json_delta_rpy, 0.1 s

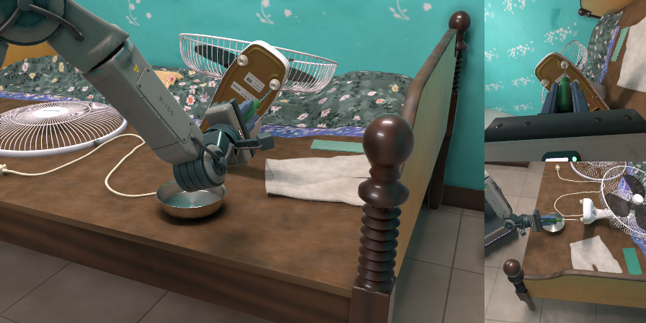R 717 254 706, 65 75 12, 30 -11 -95, 20. Camera 390 -649 1007, 30 87 -39, 94 -33 -2

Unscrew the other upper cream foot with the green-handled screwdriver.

{"arm": {"position": {"x": -0.1, "y": 0.4, "z": 0.5}, "rotation": {"roll": 8.5, "pitch": 8.6, "yaw": 2.3}, "grip": 0.00}}
